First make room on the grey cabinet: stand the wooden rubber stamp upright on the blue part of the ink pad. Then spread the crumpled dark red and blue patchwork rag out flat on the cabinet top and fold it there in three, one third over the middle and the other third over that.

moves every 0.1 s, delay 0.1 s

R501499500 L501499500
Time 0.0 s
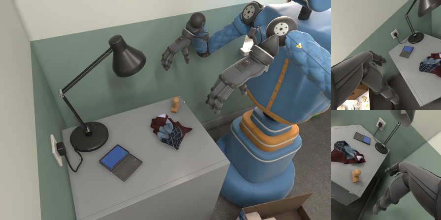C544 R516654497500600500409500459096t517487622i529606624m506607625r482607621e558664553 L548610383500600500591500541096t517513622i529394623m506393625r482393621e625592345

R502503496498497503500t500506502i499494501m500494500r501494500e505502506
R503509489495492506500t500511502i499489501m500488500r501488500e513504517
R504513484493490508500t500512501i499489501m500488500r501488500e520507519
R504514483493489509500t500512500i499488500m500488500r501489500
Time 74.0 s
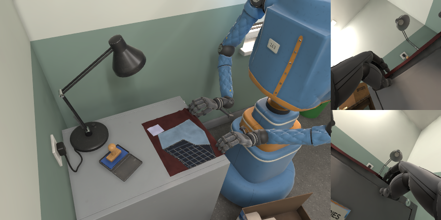C544 R538705460417542462462409482021t517531624i525568624m506568625r486565621e587661545 L563704407417542463539591517017t517470624i525436625m506436625r486436621e670664399

R501499501t500506499m500500499r501494499 L501497501t500496500i500505500m500506500r500505500
R501498501t500507499r500498499 L501497501t500496500i499506500m500506500r500505500
R501497501t501507498i500497500m500497499r500497499e496499500 L502497500t500495500i499507500m500506500r500506500
R501496500t501507497i500496499 L502497500t500495500i499507499m500507499r501506500
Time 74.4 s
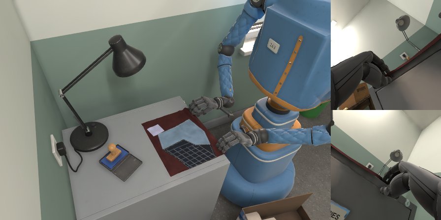C544 R539704461418543463462410482017t517535624i526569624m506567624r486564622e587660546 L563702407417542463539591517008t517465624i525441625m506441626r486442621e671664399

R501496500t501506497i500495499m500496499r500498499 Lt500495500i499509499m500507499r501506500
R501496500t500505499m500498500r500498499 L501498500t500494499i499509498m500507499r501506500
R501496500 L502498500t500493500i499506499m500508499r501506500
R501496500t500503500i500499500m500499500 L501499500t500493500i500503499
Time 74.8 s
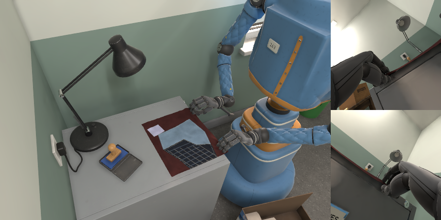C544 R539703461418543462462410482007t517541622i525564623m506564624r486561620e586660546 L563701407417542463538591517000t517462624i524446626m506447626r487449622e672664398

R501496501t501505499i500498500m500498500 L501499500t500493500
Rt501506498i500497500 Lt501488496i499509497m500507497
Rt501506498i500496500m500497500 Lt503473488i499517493m500511494
Rt500506497i500496499m500497499 Lt506460479i498525488m500515492
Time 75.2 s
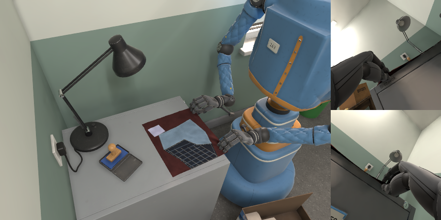C544 R539702461418543463462410482001t518544621i525562623m506562624r486560620e586660547 L563701407417542463539591517000t516460625i524448625m506448627r487452621e672664398

Rt500506498i500496499m500497499 Lt506460479m500515492
Rt501507498i500496499m500497499 Lt506464482i498522489m500514492
Rt501507498r500499500 Lt505469485i498519491m500512493
Rt501508497i500495499 L501499500t505474489i499517493m500511495
R500499500t501510496i499493498m500497499 Lt504478491i499514494m500510495
Rt502511495r500499500 L500499500t504479492
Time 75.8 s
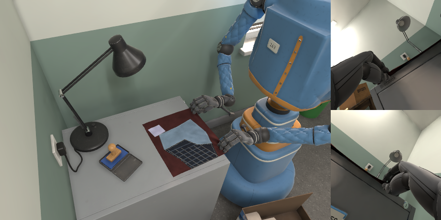C544 R539702461418543462462410482000t517547621i525560624m506559623r486560620e586660547 L564701407417542463539591517000t515458624i524449625m506448627r487453621e672664398

Rt502512495i499492497m500496499 Lt504477491i499515494
Rt502513494i499491497r500499500
Rt502514494r500498500 Lt504475490i499516493m500511494
Rt503515493i499490496m500495498 Lt504474489i499516493
Lt505473488i499517492
Rt503516492i499489496r500498499 Lt505473488m500512494
Rt503517492 Lt505472487i498518492
Rt503518491i499488496m500494498 Lt505471487i498519492
Rt503519490i499488495 Lt505470486i498520491m500513493
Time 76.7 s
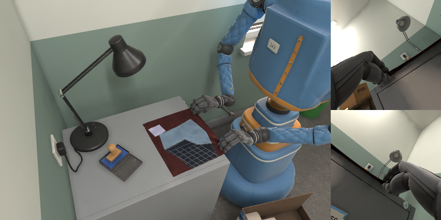C544 R539702461418543462462409482000t517548620i525560624m506558623r487556620e586660547 L563701407417542463539591517000t515457624i524449625m506448627r487453621e672664398

Rt504520490i499487495 Lt505469485
Rt504521489i499486495m500493497r500499500 Lt506468485i498520491
Rt504521488i499486494 Lt506467484i498521490m500513493
Rt504522488i499485494m500492497 Lt506466483
Rt504523487i499484494r500499500 Lt506465482i498522489m500514492
Rt505524486i499484493
Rt505525486i499483493m500491496r500499500 Lt507464481i498523489
Rt505526485r500498500 Lt507463480i498524488m500515492
Rt505526484i499483492 Lt507462480
Rt505526484i499482492m500490496 Lt507461478i498525487m500515491
Rr500498500
Lm500516491
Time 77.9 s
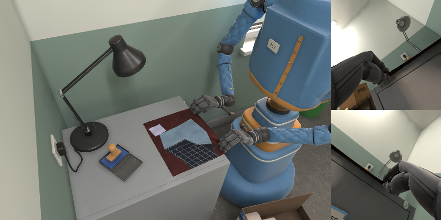C544 R540702461418542462462409482000t516550620i525558623m506558624r487552619e586660547 L563701407417542463539591517000t515457624i524449625m506449626r487453621e672664398

hold
Rr500499500
hold
Rr500501500
hold
hold
Rr500499500
hold
Rr500498499
Rr500501500
hold
Rr500500501
Rr500499500
hold
Rr500502501
Rr500502501
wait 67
R500498500
R500497499
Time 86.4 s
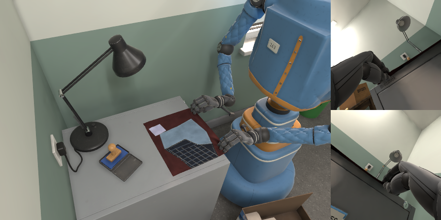C544 R539702461418543462462409482000t516550620i524557623m506559624r487552620e586660547 L563701407417542463539591517000t515457624i524449625m506449626r487453621e672664398

R500496499 L500498500
R500496499499501500500
R500497499r500499500
hold
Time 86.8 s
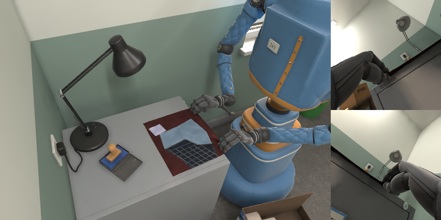C544 R540701461418543463461410482000t516550620i524557623m506559624r487552620e586660547 L563701407417542463539591517000t515457624i524449625m506449626r487453621e672664398

hold
R501497500500500499500r500502500 L500497500501500499500
R499489499503502494500 L498490499503499494500
R496481498505503489500 L496482498505499489500
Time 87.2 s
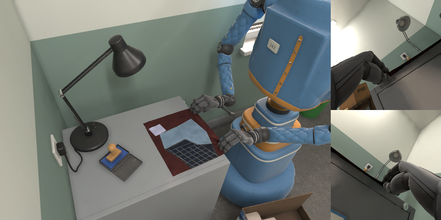C544 R539701460418543463461410483000t516550620i524557623m506559624r487552620e586660547 L563701407418543463539590518000t515457624i524449625m506449626r487453621e673664398

R495477498505504486500r500497499 L495477497506500487500t508460478
R494477498506504485500t506525485 L494477497506500486500
R490480496506501486500 L491480496506500485500
R485483493506499486500r500501500 L486483494506500486500
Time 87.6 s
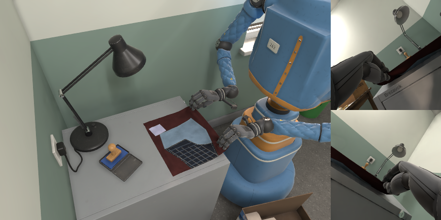C544 R537693459426562472442421478000t516551620i524557623m506559625r487551620e584658553 L561693406428561467556579526000t515457624i524449625m506449627r487453621e679663398

R481485492506498485500 L483485493506500486500
R480485491505497485500e477488498 L482486493506500486500
R479486492505497486500r500499500e474487496 L482486492507501486500
R481487492506497487500r500498499 L484487493506501486500
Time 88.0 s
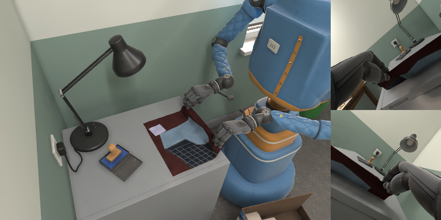C544 R531688456441577476429436471000t516551620i524557623m506559625r487552620e577654553 L555688404441576473569565532000t515456624i524449625m506449627r487453621e673663397

R490491495504498491500 L491492497504500491500
R498496499r500500501
Rr500499500 L502499500500500500500
Rr500501500
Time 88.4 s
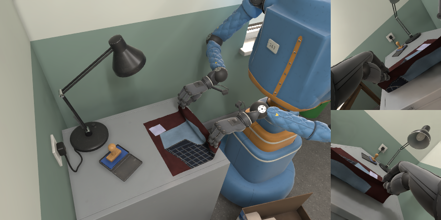C544 R525684454455587480421450464000t516551620i524557623m506559625r487550619e570650551 L550684402454587479579550536000t515456624i524449625m506448627r487453621e666663393

Rr500503501
Rr500502501
Rr500499500
Rr500499499
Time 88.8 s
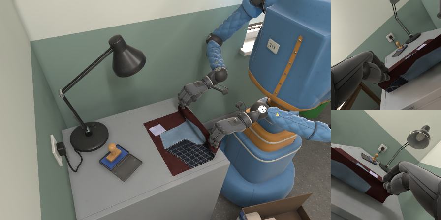C544 R525684454454587480421450464000t516551620i524557623m506559625r487551620e570650551 L550684401454586479579550536000t515456624i524449625m506448627r487453621e666663393

hold
hold
Rr500499500
hold
hold
Rr500501500
hold
hold
Rr500499500
hold
hold
Rr500501500
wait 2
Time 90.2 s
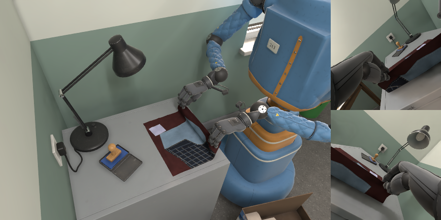C544 R525684454454587480421450464000t516551620i524557623m506559625r487550619e570651551 L550684401454586479579550536000t515456624i524449625m506448627r487453621e666663393

Rr500499500
hold
hold
Rr500501500
hold
hold
Rr500499500
hold
hold
Rr500501500
hold
hold
Rr500499500
hold
hold
Rr500501500
hold
hold
Rr500499500
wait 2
Rr500501500
hold
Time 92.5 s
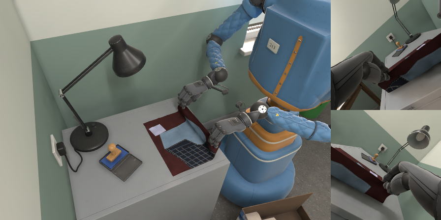C544 R525684454454587480421450464000t515551620i524557623m506559625r487551619e570651551 L550684401454586479579550536000t515456624i524449625m506448627r487453621e666663393

hold
Rr500499500
hold
hold
Rr500501500
hold
hold
Rr500499500
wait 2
Rr500501500
Rr500502501
hold
Rr500499500
Rr500499500
Rr500500499
Rr500502500
hold
Rr500498499
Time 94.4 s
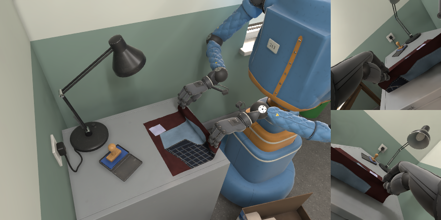C544 R525684454454587480421450464000t515551620i524557623m506559625r487552620e570651551 L550684401454586479579550536000t515456624i524449625m506448627r487453621e666663393

R495501498501500496500r500498499 L495501498502500496500
R486505494504500491500 L487504495504500490500
R479507491506500487500 L482506492505500487500
R478507490506500486500 L482507491506500486500t508462478
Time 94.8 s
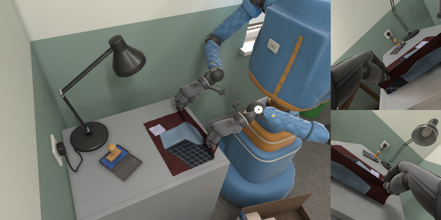C544 R522686453460590482418456463000t515551620i524557623m506559625r487551619e568650549 L548686400460590482582543537000t515456624i524449625m506448627r487453621e661662392

R480506491506500487500 L483507492506500486500
R483507492505500488500 L484508494505500488500
R485509494504500490500e487490483 L486510494505500490500
R488512495503500492500 L489511495504500492500
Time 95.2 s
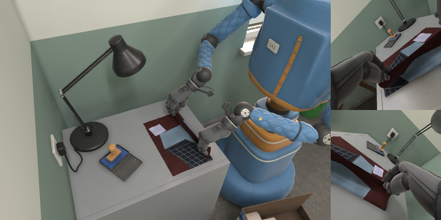C544 R513691448481598492411480460000t515551620i524557623m506559625r487551619e561646540 L539691397481598491589521540000t515456623i524449625m506448627r487453621e647659390

R490513495502500493500 L490512495503500494500
R490513496502500494500 L490513495502500494500i498525488m500516491
R492508497502500496500t505519489i499488495m500491496r500503501 L493509497502500496500t507469483i498520490m500511493r500497500
R497503499t503497499i500501499m500502498r499511502 L498503499t503494496i500502498m500496497r499485502
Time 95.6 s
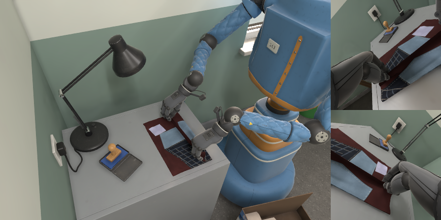C544 R508697446492600496409491459000t515551620i524557623m506560625r487551619e558643534 L535697395492600496591509541000t515455623i524449625m506448627r487453621e639656390

Rt500473504i501515501m500513500r498522502 L501499500500500500500t502518500i502482500m500480498r498477500
Rt501467504i502519502m500515500r498518501 Lt502527501i502478500m500479499r498477500
Rt501468504i502517502m500514501 Lt502531501i502478499m500482499r499485499
Rt501485501i501508501m500507500r499507500 Lt501517500r499491499
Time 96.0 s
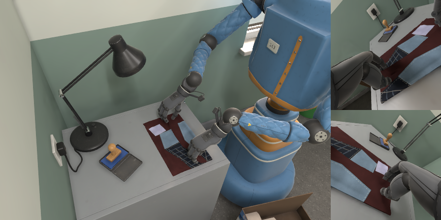C544 R508697446492600496409491459021t516532623i526569624m506570624r485569621e558643533 L535698394492600496591509541017t516467623i525436625m506433625r486432622e638656390

Ri500502500m500502500 Lt500505500i500495500
Rt500501500 Li500499500m500499500
Rt500501500
Rr500501500 Li500501500
hold
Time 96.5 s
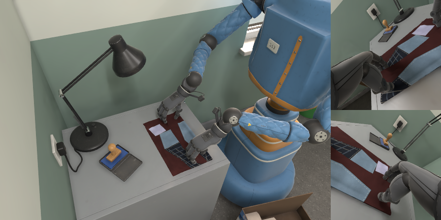C544 R508698446492600496409491459042t517517624i526576625m506576625r485576621e558643533 L535697395492600496591509541043t517483624i526424625m506424624r485423621e638656390

hold
R498487499 L498488499e494495495
R495476498 L494477497
R491474496 L491474495
R488480494501499499500 L488479495500500499500
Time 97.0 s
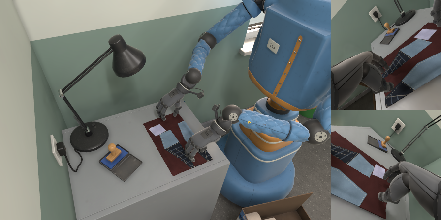C544 R506691445492600496409491459042t517517624i526576625m506576625r485576621e557641533 L533692393492600496591509541043t517483624i526424625m506424624r485423621e636654389

R481489490501499498500 L480489491501500498500
R475497487501499497500 L472497486502499497500
R472501486501499497500 L468501484501499497500
R471501485501499497500 L468501485501499497500
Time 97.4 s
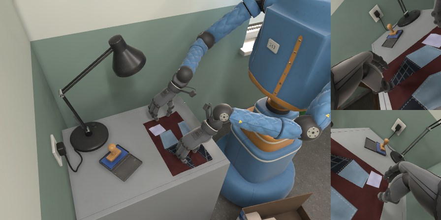C544 R496688440496600498409495458042t517517624i526576625m506576625r485576621e553637526 L523688388496600498591505542043t517483624i526424625m506424624r485423621e627649388

R471501485502499497500 L469501485502499497500
R473501486501499497500 L471501486501499497500
R484500492 L482500491
hold
